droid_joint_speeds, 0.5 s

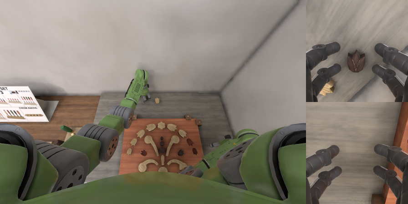R joints 61 -36 34 108 130 135 -24, 199 -403 84, 0 0 -100, -6 100 0, 49, tips 18 -32 147, 18 32 147, -18 33 147, -18 -32 147. L joints -14 33 6 47 147 105 16, 595 72 37, 0 0 -100, 82 58 0, 48, tips 18 32 146, 18 -32 146, -18 -32 146, -18 32 146. Torso joints 825. Base. Head 0 60. Camera 99 -1 835, 49 0 -87, 0 -100 0

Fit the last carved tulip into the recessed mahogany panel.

[0.00, 0.00, 0.00, 0.00, 0.00, 0.00, 0.00, 0.62, 0.000, 0.000, 0.000, 0.000, 0.000, 0.000, 0.000, 0.000, 0.000, 0.000, 0.000, 0.000, 0.00, 0.09, -0.11, -0.13, 0.09, -0.19, 0.07, 0.66, 0.000, -0.001, 0.002, 0.000, -0.005, 0.002, 0.000, -0.003, 0.002, 0.000, 0.005, 0.003, 0.000, 0.000, 0.000, 0.000, 0.00, 0.00]
